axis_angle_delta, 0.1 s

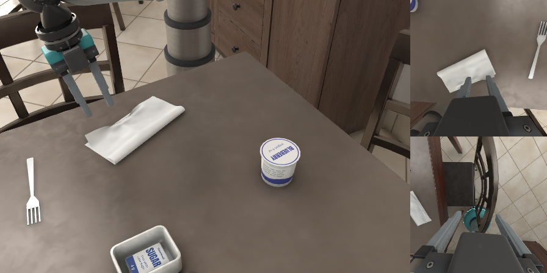R 400 20 1015, 0 0 -100, 0 -100 0, 80. L 359 397 852, -17 10 -98, 98 9 -17, 34. Camera 433 1040 1338, -30 -66 -68, -90 44 -2

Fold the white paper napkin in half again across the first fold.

left position: 0.3 0.7 -0.2; rotation: -0.14 -0.50 0.86 8.8
